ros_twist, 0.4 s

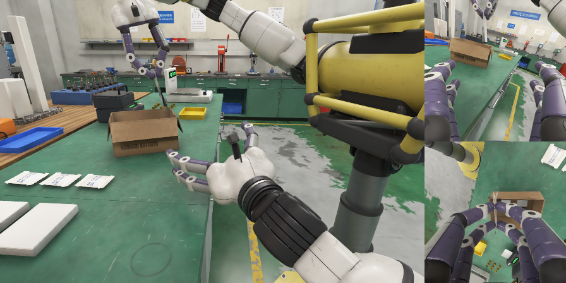R 654 -399 315, -24 1 -97, 97 2 -24, 0, tips 29 -12 237, 29 12 236, -29 14 236, -29 -11 236. L 521 -93 119, 7 -100 0, -97 -7 24, 202, tips 29 117 235, 29 -117 235, -29 -117 235, -29 116 234. Camera 698 477 376, -27 -89 -36, -96 29 1

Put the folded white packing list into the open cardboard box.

right_twist: {linear: {x: 0.057, y: -0.103, z: -0.015}, angular: {x: 0.00, y: 0.00, z: 0.00}}
right_gripper: {position: 0.000}
right_thumb: {thumb_x: 0.000, thumb_y: 0.000, thumb_z: 0.000}
right_index: {index_x: 0.000, index_y: 0.000, index_z: 0.000}
right_middle: {middle_x: 0.000, middle_y: 0.000, middle_z: 0.000}
right_ring: {ring_x: 0.000, ring_y: 0.000, ring_z: 0.000}
left_twist: {linear: {x: 0.000, y: 0.000, z: 0.000}, angular: {x: 0.00, y: 0.00, z: 0.00}}
left_gripper: {position: 0.202}
left_thumb: {thumb_x: 0.000, thumb_y: 0.000, thumb_z: 0.000}
left_index: {index_x: 0.000, index_y: 0.000, index_z: 0.000}
left_middle: {middle_x: 0.000, middle_y: 0.000, middle_z: 0.000}
left_ring: {ring_x: 0.000, ring_y: 0.000, ring_z: 0.000}
